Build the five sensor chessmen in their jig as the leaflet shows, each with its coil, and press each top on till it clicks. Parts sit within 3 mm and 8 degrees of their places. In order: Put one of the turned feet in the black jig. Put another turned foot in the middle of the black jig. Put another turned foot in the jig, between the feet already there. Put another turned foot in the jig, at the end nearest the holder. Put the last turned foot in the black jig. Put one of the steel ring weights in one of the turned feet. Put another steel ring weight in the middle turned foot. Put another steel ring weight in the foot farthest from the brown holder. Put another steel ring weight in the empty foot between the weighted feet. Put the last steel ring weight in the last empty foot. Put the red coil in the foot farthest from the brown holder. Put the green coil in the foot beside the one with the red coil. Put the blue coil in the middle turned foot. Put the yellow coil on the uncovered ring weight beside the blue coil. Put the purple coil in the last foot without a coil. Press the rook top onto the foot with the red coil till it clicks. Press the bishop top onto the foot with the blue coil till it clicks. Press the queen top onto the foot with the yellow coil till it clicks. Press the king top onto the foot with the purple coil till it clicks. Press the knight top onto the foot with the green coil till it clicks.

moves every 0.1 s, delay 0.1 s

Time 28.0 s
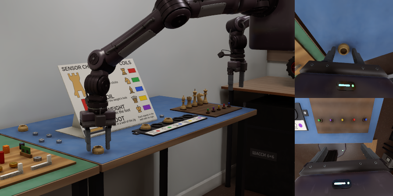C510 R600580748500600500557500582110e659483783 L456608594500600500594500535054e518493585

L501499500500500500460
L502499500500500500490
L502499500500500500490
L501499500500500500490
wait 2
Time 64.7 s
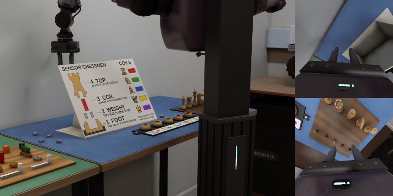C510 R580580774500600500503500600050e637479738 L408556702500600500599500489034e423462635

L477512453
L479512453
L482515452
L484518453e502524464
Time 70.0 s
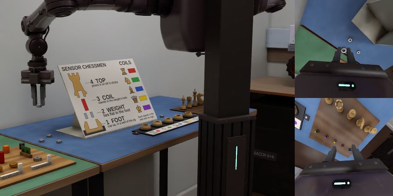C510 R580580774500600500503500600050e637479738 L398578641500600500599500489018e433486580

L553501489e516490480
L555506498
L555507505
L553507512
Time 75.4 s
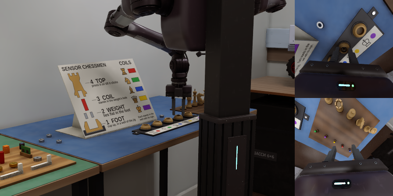C510 R580580774500600500503500600050e636478738 L530603709500600500599500489028e466504690

hold
hold
L500498498
L499495498500500500506
L498488498
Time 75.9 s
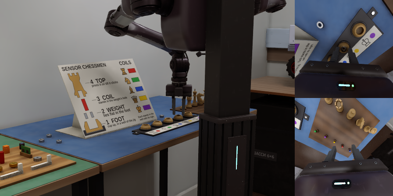C510 R580580774500600500503500600050e636478738 L530602708500600500599500489028e466503690

L495482496
L485476489e482484496
L474473481e471481490
L465478474e463485482
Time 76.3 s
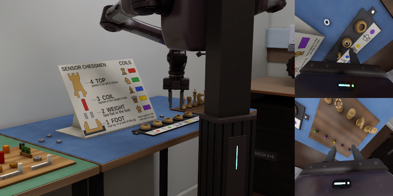C510 R580580774500600499503501600050e636478738 L526593705500600500599500489034e461499689

L460485469e459488475
L459491467e459490470
L459495466e460492465
L459497466e463492461
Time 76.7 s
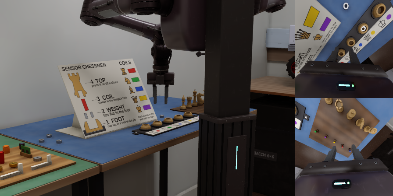C510 R580580774500600500503500600050e636478738 L508587692500600500599500489034e444493678

L459498465e464492455
L460498465e467491450
L459497464
L460497464
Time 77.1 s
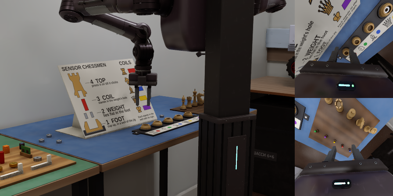C510 R580580774500600499503501600050e637479738 L490586677500600500599500489034e428489658

L460498465
L459498465
L459498466
L459498466500500500500
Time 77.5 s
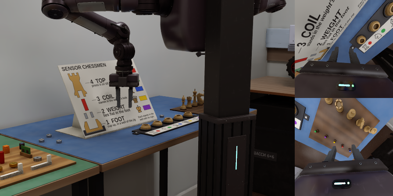C510 R580580774500600500503500600050e637479738 L472585662500600500599500489034e419486624

L458497466
L456497468
L456498469
L456498471
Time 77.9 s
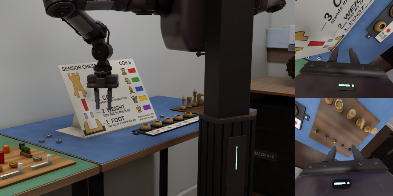C510 R580580774500600500503500600050e636479738 L453584647500600500599500489034e429485586

L454497473
L453497475
L453498476
L452500478e507499493
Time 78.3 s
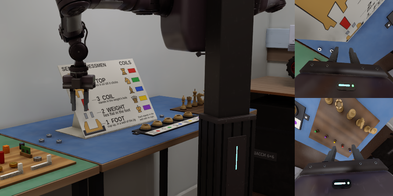C510 R580580774500600500503500600050e636479738 L432583635500600500599500489034e442484569

L451503481e500501500
L452510484e492502508
L455518487e486501514
L465527491e483501518
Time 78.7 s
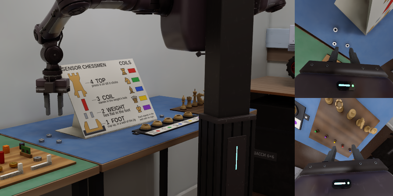C510 R580580774500600500503500600050e636478738 L410587627501600500599499489034e443484569

L476531495e482500520
L487529497e485502519
L495523498
L499515500
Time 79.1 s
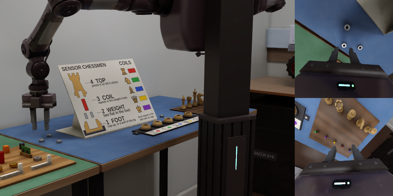C510 R580580774500600500503500600050e636478738 L400600625501600500599499489034e436485577

L502509499
L502504499
hold
hold
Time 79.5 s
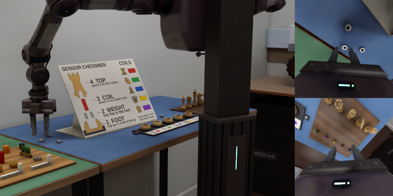C510 R580580774500600500503500600050e636478738 L400604625500600500599500489034e433485580

hold
hold
hold
L502499500
L503499501
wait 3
L502503499
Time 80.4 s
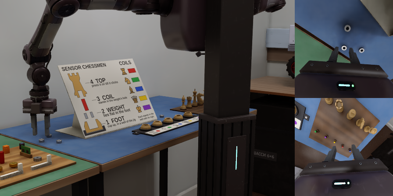C510 R580580774500600500503500600050e636478738 L401604626500600500599500489034e433485580

L503508499
L502510500e492499510
L502509499500500500466e492497510
L501505499
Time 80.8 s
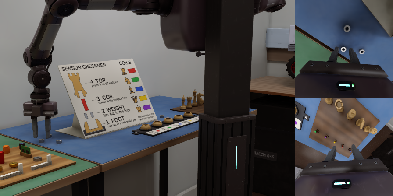C510 R580580774500600500503500600050e636478738 L401607626500600500599500489034e432484582

L501502500
L501500500
hold
hold
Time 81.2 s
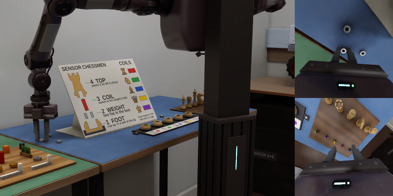C510 R580580774500600500503500600050e636478738 L401609626500600500599500489023e431484584

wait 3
L501497500
L501493500
L502486499
L504478499
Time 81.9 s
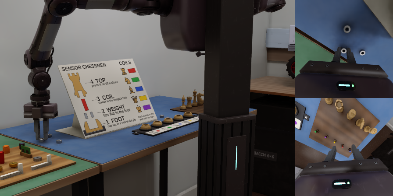C510 R580580774500600500503500600050e636478738 L401607626500600500599500489018e431484583

L512468500
L522462501
L534466504
L544475508e516500483
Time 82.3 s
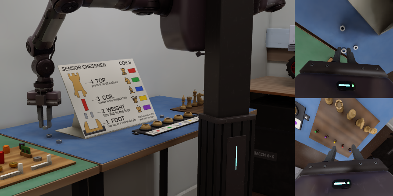C510 R580580774500600500503500600050e636478738 L406594626500600500599500489018e438482574

L550485511
L551493515
L550499518
L549502520
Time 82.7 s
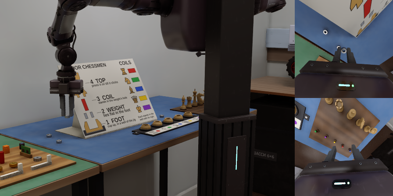C510 R580580774500600500503500600050e636479738 L427587631500600500599500489018e443481569

L548503522e481506520
L548503525e475510530
L546502527
L544502528
